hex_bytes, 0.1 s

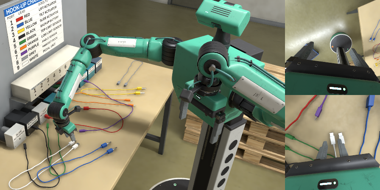R -273 1114 1244, 19 95 25, 78 1 -62, 31. L 198 565 704, 0 100 0, -60 0 80, 110. Base. Camera 1968, 4 56 83, 100 -8 0

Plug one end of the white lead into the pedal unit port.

7F37F986E811765806CD3800800800800800800000800800800
